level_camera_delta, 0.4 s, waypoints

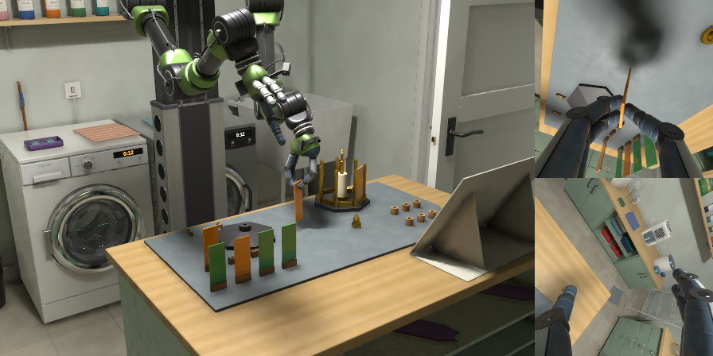R 19 279 1197, 40 59 -70, -7 -74 -67, 126, tips 0 -75 146, 12 74 147, -12 74 147. L 83 571 1610, -19 96 -19, 85 6 -53, 0, tips 0 7 145, 12 -8 147, -12 -9 146. Base. Camera 1573, -1 32 95, 100 2 0

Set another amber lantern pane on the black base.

R500500500500500500500i500500500m500500500 L545484683507460504501t500482490i500518491m500516492 B500500500
